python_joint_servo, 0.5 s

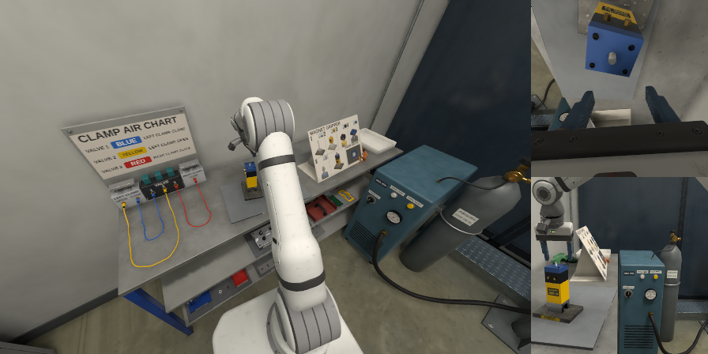R joints 6 38 81 -22 58 85, 690 -134 201, 6 -33 -94, 98 19 0, 70. Torso joints 548. Camera 1 118 727, 69 -29 -66, -39 -92 0
arm.servo_j([0.099, 0.655, 1.405, -0.387, 1.014, 1.479])
arm.gripper.move(0.070)
torso.move(0.548)

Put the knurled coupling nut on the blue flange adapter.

arm.servo_j([0.198, 0.688, 1.394, -0.183, 0.932, 0.942])
